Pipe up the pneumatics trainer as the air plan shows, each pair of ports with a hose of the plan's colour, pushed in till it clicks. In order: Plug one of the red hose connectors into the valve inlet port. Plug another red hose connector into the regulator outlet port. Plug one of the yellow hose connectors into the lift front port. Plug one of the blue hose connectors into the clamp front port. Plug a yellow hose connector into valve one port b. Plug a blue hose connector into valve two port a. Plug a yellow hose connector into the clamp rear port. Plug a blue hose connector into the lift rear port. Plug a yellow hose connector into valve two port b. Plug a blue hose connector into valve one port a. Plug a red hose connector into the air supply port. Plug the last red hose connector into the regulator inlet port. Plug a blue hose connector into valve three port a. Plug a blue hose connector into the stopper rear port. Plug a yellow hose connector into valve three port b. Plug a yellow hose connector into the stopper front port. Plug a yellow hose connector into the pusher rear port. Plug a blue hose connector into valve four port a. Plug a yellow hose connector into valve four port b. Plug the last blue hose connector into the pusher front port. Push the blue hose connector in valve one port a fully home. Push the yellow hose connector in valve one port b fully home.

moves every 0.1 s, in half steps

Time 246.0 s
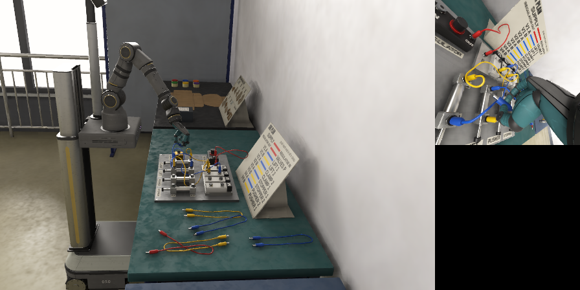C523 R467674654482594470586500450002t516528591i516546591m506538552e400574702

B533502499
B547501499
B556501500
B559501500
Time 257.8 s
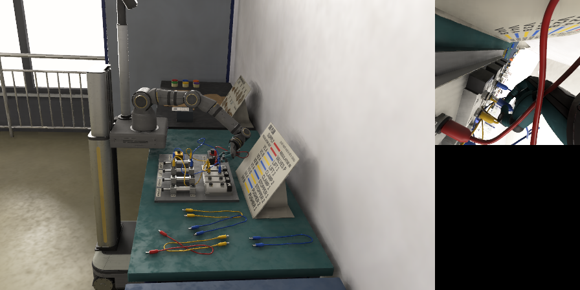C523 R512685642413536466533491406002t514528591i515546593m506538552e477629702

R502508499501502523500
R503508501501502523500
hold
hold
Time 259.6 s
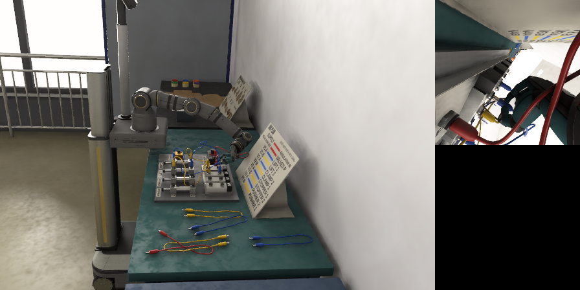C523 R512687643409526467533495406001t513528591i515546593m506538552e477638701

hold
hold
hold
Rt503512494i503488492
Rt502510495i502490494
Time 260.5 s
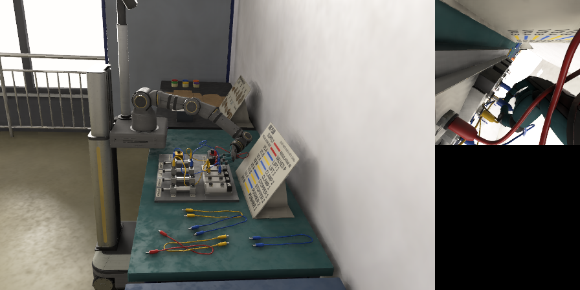C523 R512687642409526467533495406001t514528591i517546593m506538552e477638701

R498498494
R498500494
R498504496
R499506498
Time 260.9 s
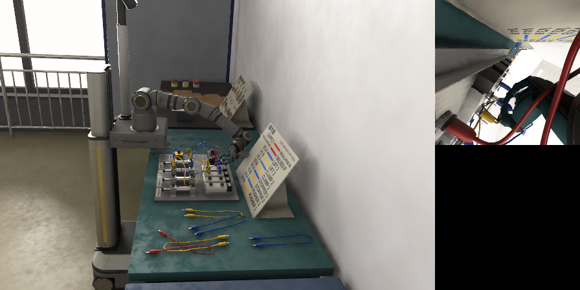C523 R512686642409526467533495406002t514528591i517546593m506538552e477638700

R499506498
R499506498
R500508500
Rt502511495i501489493
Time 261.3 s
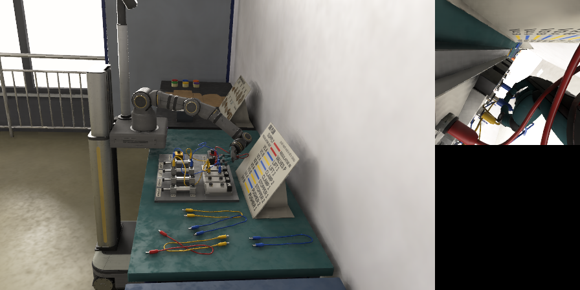C523 R512687642409526467533495406002t514528591i517546593m506538552e477639700

Rt502513494i501487492
Rt503514492i502486490
Rt504516491i504485489
Rt504518490i504483488
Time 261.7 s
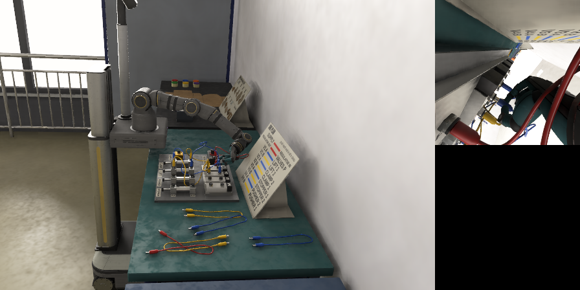C523 R512688642409526467533495406002t513528591i515546593m506538552e477639700

Rt504519489i504482486
hold
Rt505521487i505480484
R500500500503500501500t505522486i505479483
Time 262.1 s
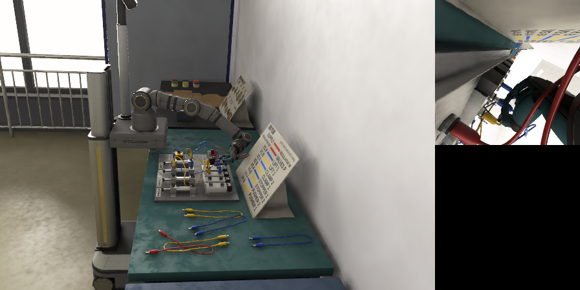C523 R512688642409526467533495406001t513528591i516546593m506538552e477639700

Rt505523485i505479482
R499504498
R499508498
R500510500
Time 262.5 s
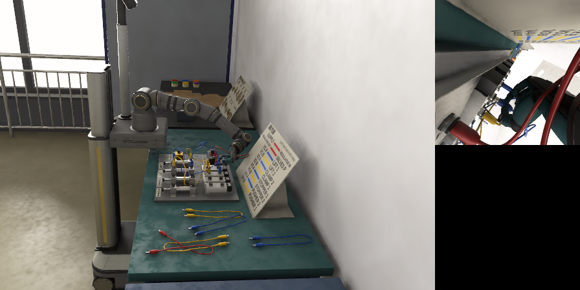C523 R512688642409527467533496406001t513528591i516546593m506538552e477639700

R500512500
R500514500
R500516500
hold
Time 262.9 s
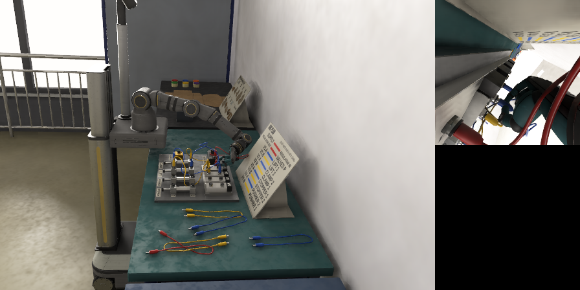C523 R512689642409527467533496406001t512529591i515546593m506538552e477641700

hold
hold
hold
R500502500
R500498500
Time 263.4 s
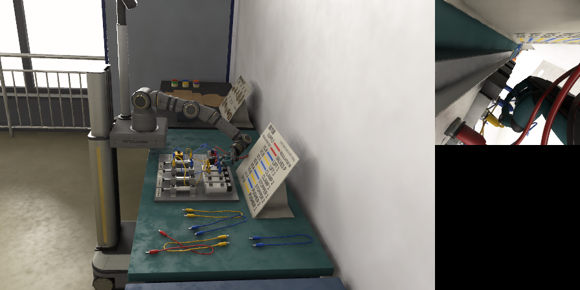C523 R512690642409527467533496406001t512529591i515546593m506538552e477642699

R500494500
R500492500
R500490500t505521487i505480484
Rt504518490i504483487
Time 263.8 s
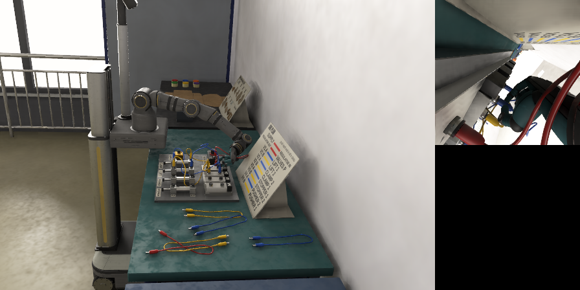C523 R512689642409526467533497406001t514529591i516546593m506538552e477640700

Rt503520487i504481485
Rt503522485i505480483
Rt503523484i505479482
hold
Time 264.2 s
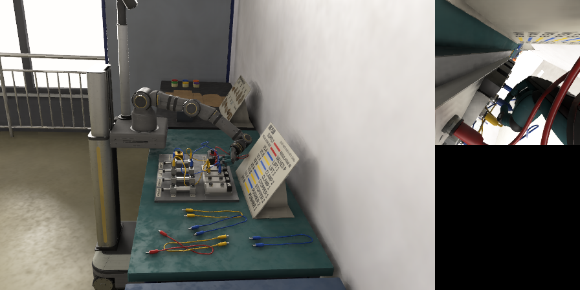C523 R512689642409526467533497406001t514528591i516546593m506538552e477640700

hold
hold
hold
hold
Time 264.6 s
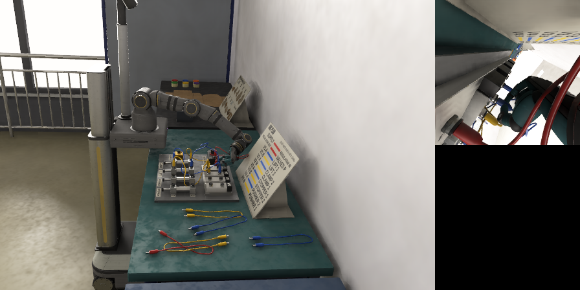C523 R512689642409526467533496406000t514529591i516545593m506538552e477640700

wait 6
Rt501517490i503484488
Rt500505497i501495497
Rt500499500i500501500
R499500498t500498500
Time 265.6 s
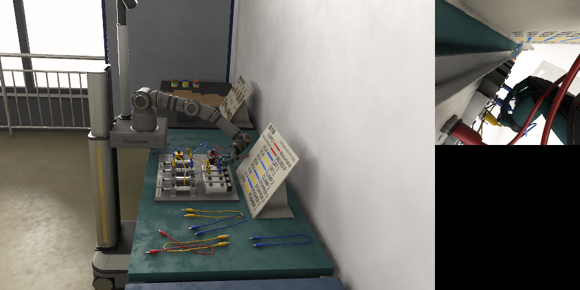C523 R512689642409526467533496406002t514528591i516546593m506538552e477640700

Rt500498500i499502500
Rt500498500i500502500
Rt500494500i499508499m500499502
Rt499490500i499511499m500499505
Rt500493500i499508499
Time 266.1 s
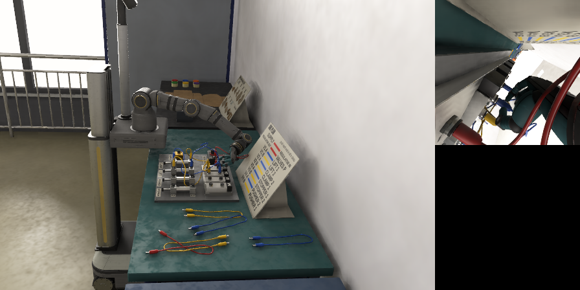C523 R512689641409526467533496406012t514522591i515554593m506537554e477640700

Rt500499499i499504499m500500505
Rt500503499m500500505
hold
Rm500499503
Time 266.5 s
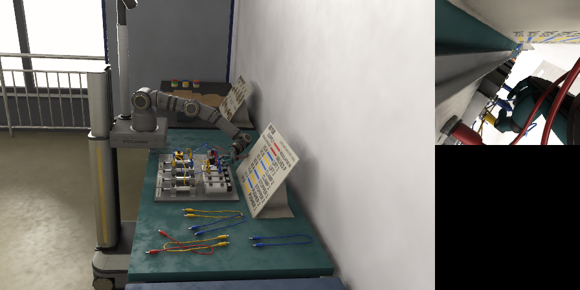C523 R512689641409526467533496406014t514521590i514558592m506537561e477640700

hold
hold
R510478504
R521452508
R527422508501500497500
